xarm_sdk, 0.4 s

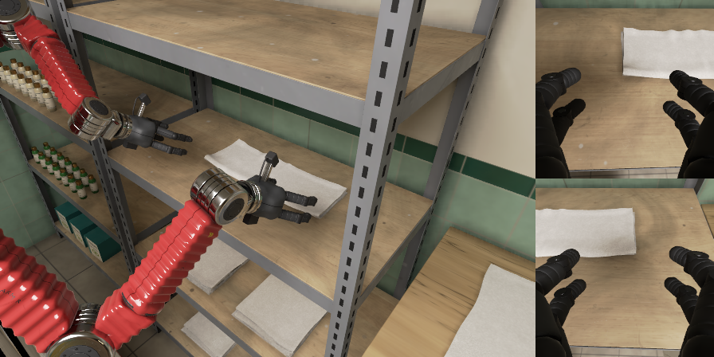R 555 -505 1069, 84 3 -54, 4 -100 1, 90, tips 18 -53 147, 18 53 147, -18 53 147, -18 -53 147. L 557 -107 1071, 83 -3 -55, -4 -100 0, 89, tips 18 53 147, 18 -52 147, -18 -52 147, -18 52 147. Camera 36 -890 1580, 62 53 -58, 65 -76 0
right.set_servo_cartesian([555.4, -505.0, 1069.0, 179.1, -57.2, 3.2])
right.set_gripper_position(604)
right.move_thumb(18.4, -52.8, 146.8)
right.move_index(18.4, 52.9, 147.0)
right.move_middle(-18.4, 52.6, 147.0)
right.move_ring(-18.4, -52.9, 147.0)
left.set_servo_cartesian([556.9, -106.6, 1070.6, -179.6, -56.4, -2.6])
left.set_gripper_position(598)
left.move_thumb(18.4, 52.6, 147.1)
left.move_index(18.4, -52.2, 147.1)
left.move_middle(-18.4, -52.3, 147.0)
left.move_ring(-18.4, 52.3, 146.6)

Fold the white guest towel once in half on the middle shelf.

right.set_servo_cartesian([476.8, -504.2, 1083.4, 179.3, -55.5, 6.1])
right.set_gripper_position(607)
right.move_thumb(18.4, -53.0, 146.8)
right.move_index(18.4, 53.3, 147.0)
right.move_middle(-18.4, 53.0, 147.0)
right.move_ring(-18.4, -53.3, 147.0)
left.set_servo_cartesian([478.8, -94.8, 1084.8, -180.0, -52.6, -14.1])
left.set_gripper_position(600)
left.move_thumb(18.4, 52.4, 147.0)
left.move_index(18.4, -52.6, 147.0)
left.move_middle(-18.4, -52.7, 147.0)
left.move_ring(-18.4, 52.7, 146.5)
